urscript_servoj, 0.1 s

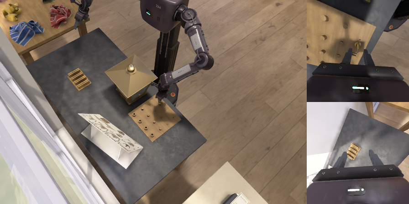R joints 137 88 -130 123 -81 -19 10, 452 -421 395, 42 -22 -88, -86 -41 -31, 69. L joints 76 58 -123 100 -46 -14 43, 370 306 81, 0 0 -100, -100 -9 0, 35. Torso joints 944. Base. Camera 1183 762 1725, -40 -26 -88, -64 77 7
servoj([2.3867, 1.5350, -2.2602, 2.1413, -1.4197, -0.3386, 0.1824]) # right
rq_move(96) # right
servoj([1.3227, 1.0118, -2.1543, 1.7370, -0.7965, -0.2486, 0.7551]) # left
rq_move(174) # left
set_torso([0.944])
set_base([0.000, 0.000, 0.0000])

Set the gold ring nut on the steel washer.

servoj([1.3065, 0.9985, -2.1533, 1.7191, -0.7846, -0.2481, 0.7538]) # left
set_base([0.000, 0.000, -0.0002])
